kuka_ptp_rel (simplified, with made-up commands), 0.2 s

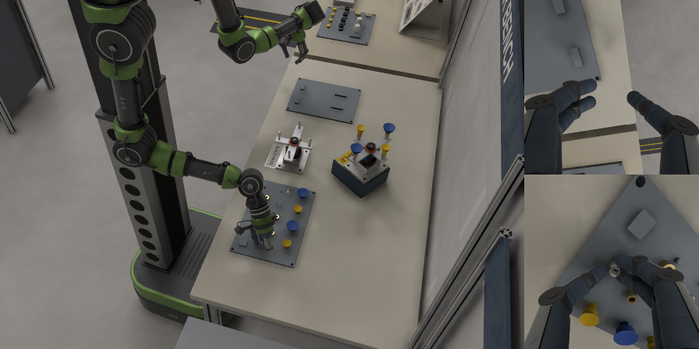R joints -11 -13 92 -37 -58 -114, 413 -214 27, 0 0 -100, -75 66 0, 10, tips 0 -14 145, 12 13 147, -12 13 147. L joints 59 8 86 -39 -105 -78, 237 609 121, -1 0 -100, -97 22 1, 36, tips 0 27 145, 12 -26 147, -12 -26 146. Torso joints 841. Base. Camera 709 -1020 1374, -22 61 -76, 94 35 1

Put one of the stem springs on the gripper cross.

R: GRIP(5.7)
L: GRIP(35.7)
